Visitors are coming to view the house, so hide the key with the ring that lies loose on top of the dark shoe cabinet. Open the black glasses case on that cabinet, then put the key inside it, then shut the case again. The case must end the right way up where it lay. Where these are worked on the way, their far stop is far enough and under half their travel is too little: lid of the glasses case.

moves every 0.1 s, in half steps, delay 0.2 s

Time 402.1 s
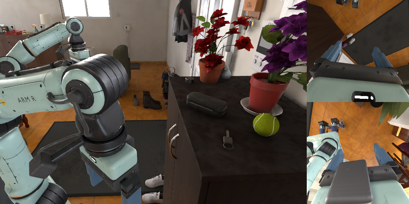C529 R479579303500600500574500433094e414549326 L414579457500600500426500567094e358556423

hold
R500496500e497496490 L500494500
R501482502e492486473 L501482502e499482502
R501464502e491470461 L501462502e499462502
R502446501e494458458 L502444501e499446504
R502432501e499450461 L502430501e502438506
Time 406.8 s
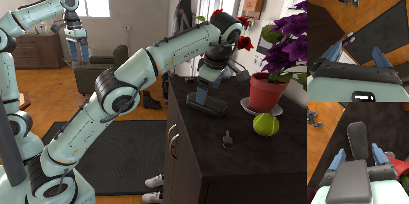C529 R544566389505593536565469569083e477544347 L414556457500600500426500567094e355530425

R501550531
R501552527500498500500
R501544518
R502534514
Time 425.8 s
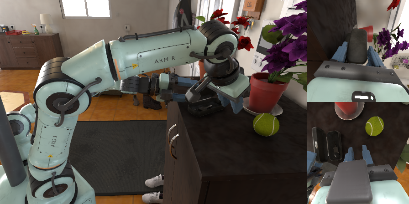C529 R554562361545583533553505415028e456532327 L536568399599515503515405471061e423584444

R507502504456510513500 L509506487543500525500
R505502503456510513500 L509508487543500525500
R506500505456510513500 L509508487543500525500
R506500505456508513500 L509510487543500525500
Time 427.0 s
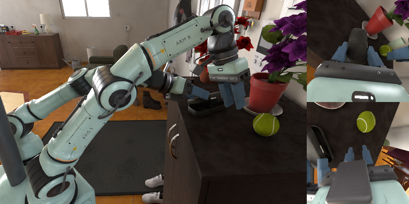C529 R556562362533593483546469417028e475543350 L539569392586543526544462418061e429568417

L506518492538500522500e513508430
L505516494528498517500
L503512497
hold
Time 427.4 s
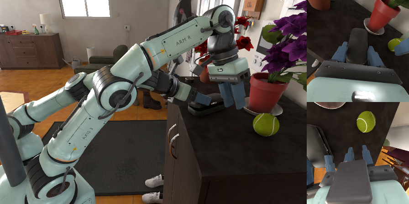C529 R556562362533593484545469417028e475543350 L540571390581546537547489412061e431568405

hold
hold
hold
R497500474500500500540 L502508499498500501500
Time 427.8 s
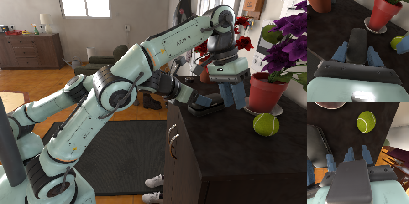C529 R556562362533593484546469417028e475543350 L540571390579546540548494412061e432568401

R493500448500500500540 L502508499501500502500
R489500424500502500540 L502510499508500506500
R489502424501500502515 L502514501518500511500
R493502446 L502514501521500515500
L503514503521500515500
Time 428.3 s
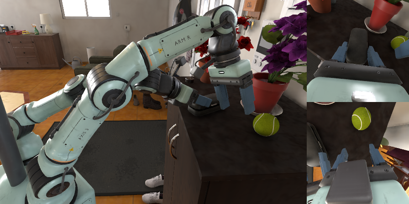C529 R555562355533593483545469416070e472540345 L540571390579546540548495412061e432568401

L501512504
R500500500
hold
hold
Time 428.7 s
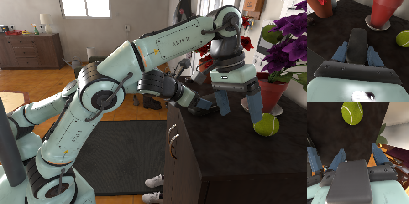C529 R554562348533593484546469417082e469538341 L541572390576547545547509412061e433570395

hold
hold
R501500502
hold
R501500502
hold
hold
L500500500500500500500
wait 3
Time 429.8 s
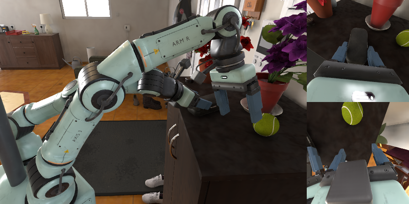C529 R554562348533593484546469416082e469538341 L541572390576547545547508412061e433569395

L500500500500500500533
hold
hold
hold
L496494499501500502500
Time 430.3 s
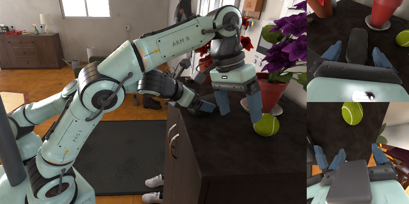C529 R554562348533593484546469416082e469538341 L541572390576547545547509412094e433569395

L481476499503498503500
L462458507
L437448527
R494500516 L417450553
R485498556 L404456571e443442635
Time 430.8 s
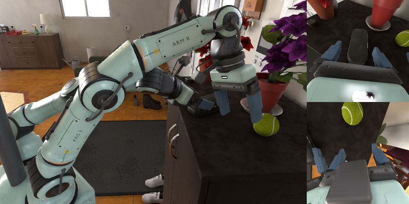C529 R554562348532593484546469416082e469538341 L538569390575547546548510413094e432567395

R474498597 L397466577e434450631
R467498622 L395474576e425458624
R464498629 L394480579e416460614
R464498627 L391484577e409464603
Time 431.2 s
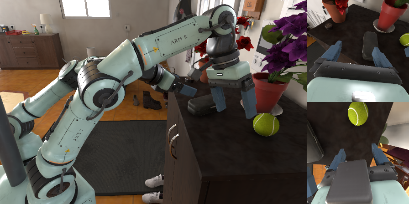C529 R552561355533593484546469416082e469538343 L524561399575547547548510413094e423558415

R464498629 L391484577e400466593
R466500628 L391484577e395470582
R470504619 L393484577e388474574
R480518597 L393484577e381476565
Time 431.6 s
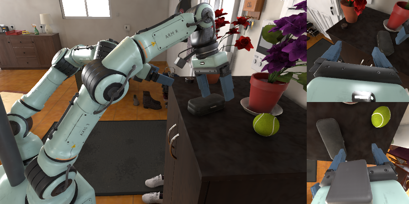C529 R546561377533593484546469416082e469539352 L506558412575546547548510413094e408551434

R491526569 L405486567e392482552
R498522538 L437490543
L472496518
R501504504500500500500
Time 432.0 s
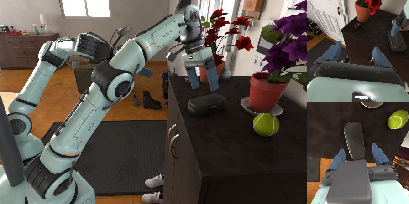C529 R542563395533593483546469417082e471544364 L488555425575547547548510413094e389547445

R502502499 L500500500
hold
hold
R509518495
